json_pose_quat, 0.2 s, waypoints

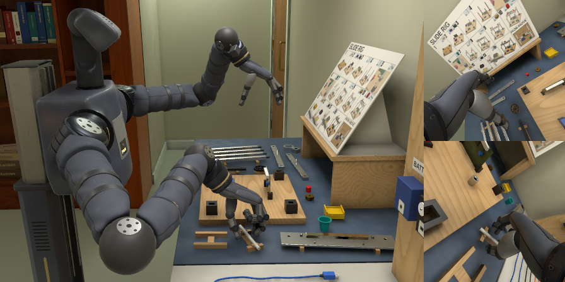R 451 -223 843, 8 -25 -97, 95 31 0, 31, tips 15 23 125, 23 70 126, 6 70 125, -10 40 67, -21 39 60. L 532 163 1080, 0 0 -100, -100 0 0, 96, tips 15 12 123, 21 -106 124, 4 -106 125, -13 -107 122, -28 -104 102. Base. Camera 362 -1112 1362, 1 95 -30, 100 -2 -2
{"right": {"position": [0.451, -0.223, 0.843], "rotation": [0.106, 0.584, 0.801, -0.078], "gripper": 0.031, "thumb": [0.015, 0.023, 0.125], "index": [0.023, 0.070, 0.126], "middle": [0.006, 0.070, 0.125], "ring": [-0.010, 0.040, 0.067], "little": [-0.021, 0.039, 0.060]}, "left": {"position": [0.532, 0.163, 1.080], "rotation": [0.000, 0.707, -0.707, 0.000], "gripper": 0.096, "thumb": [0.015, 0.012, 0.123], "index": [0.021, -0.106, 0.124], "middle": [0.004, -0.106, 0.125], "ring": [-0.013, -0.107, 0.122], "little": [-0.028, -0.104, 0.102]}, "base": [0.000, 0.000, 0.000]}

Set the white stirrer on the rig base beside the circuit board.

{"right": {"position": [0.451, -0.223, 0.841], "rotation": [0.108, 0.584, 0.801, -0.078], "ring": [-0.010, 0.040, 0.065]}, "base": [0.000, 0.000, -0.001]}
